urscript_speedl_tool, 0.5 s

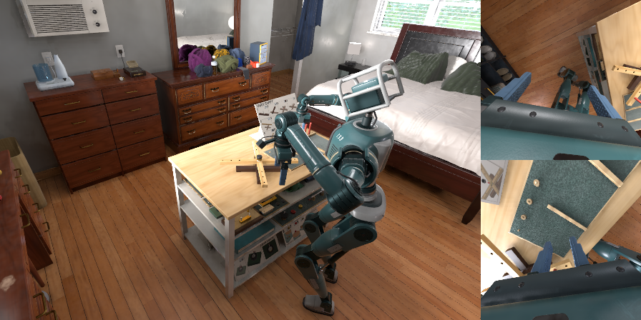R 395 786 1542, 0 100 -1, 99 0 -14, 34. L 163 591 818, 0 100 0, -3 0 100, 110. Base. Camera 978, 1 55 83, 100 -3 0

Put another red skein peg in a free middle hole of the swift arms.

speedl(in_tool([0.232, 0.086, 0.022, 0.01, 0.01, -0.02]), a=5) # right
rq_move(175) # right
speedl(in_tool([0.000, 0.000, 0.000, 0.00, 0.00, 0.00]), a=5) # left
rq_move(0) # left
set_base([0.000, 0.000, 0.000])
